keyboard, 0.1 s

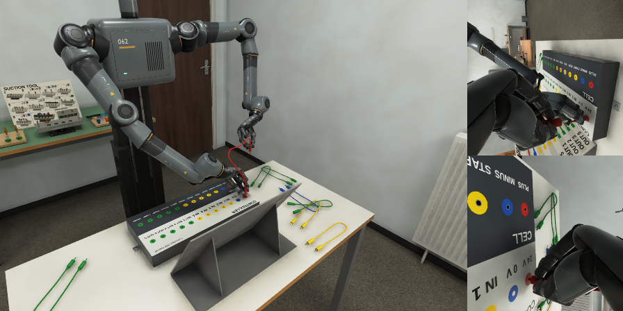R 54 680 977, 62 75 -24, 36 0 93, 4, tips 16 34 124, 24 53 124, 6 56 125, -13 42 58. L 82 539 1130, 24 67 -70, 95 0 32, 5, tips 17 -35 124, 24 -57 125, 6 -55 126, -14 -42 57. Base. Camera 763, 1 46 89, 100 -2 0

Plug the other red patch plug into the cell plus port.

R> f1 x4 L> x5
